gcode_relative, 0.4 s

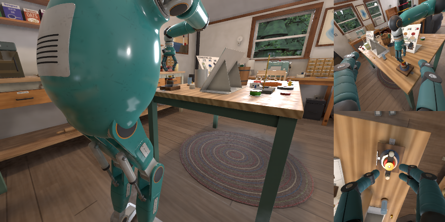R 528 39 935, 1 0 -100, 0 100 0, 43, tips 0 -31 145, 12 29 147, -12 29 147. L 417 260 1142, 63 -73 -25, -76 -54 -35, 126, tips 0 75 145, 12 -74 147, -12 -74 147. Base. Camera -418 -471 936, 83 47 -29, 49 -87 -2

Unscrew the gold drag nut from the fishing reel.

T1 G91 G1 X4.0 Y-2.6 Z-38.7 A0.0 B0.0 C-3.1 S44.2
